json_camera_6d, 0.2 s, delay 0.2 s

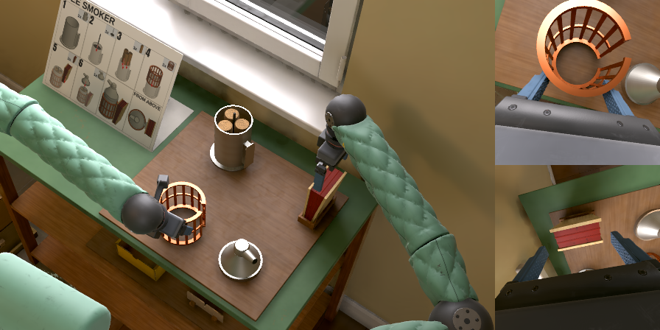R 202 12 1657, -6 59 81, -58 64 -51, 109. L -185 139 1676, 20 16 97, 87 42 -25, 87. Camera 2320, 5 -59 -81
{"right": {"position": [0.202, 0.012, 1.657], "rotation": [0.814, 0.495, -0.304, -0.578, 0.641, -0.505], "gripper": 0.109}, "left": {"position": [-0.185, 0.139, 1.676], "rotation": [0.445, -0.893, 0.058, 0.873, 0.419, -0.249], "gripper": 0.087}}

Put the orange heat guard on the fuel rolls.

{"right": {"position": [0.202, 0.013, 1.657], "rotation": [0.814, 0.495, -0.304, -0.578, 0.641, -0.505], "gripper": 0.109}, "left": {"position": [-0.180, 0.105, 1.649], "rotation": [0.462, -0.886, 0.042, 0.860, 0.436, -0.265], "gripper": 0.077}}
